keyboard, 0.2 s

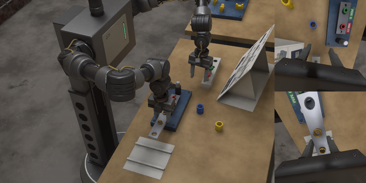R 3 1158 1113, 0 100 0, 91 0 -42, 44. L 199 1151 1372, -10 98 -14, -84 0 55, 60. Base. Camera 1304, -6 66 75, 100 10 0

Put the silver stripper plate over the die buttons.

R> d13 r7 w47 x10 L> d34 f9 s8 i4 l3
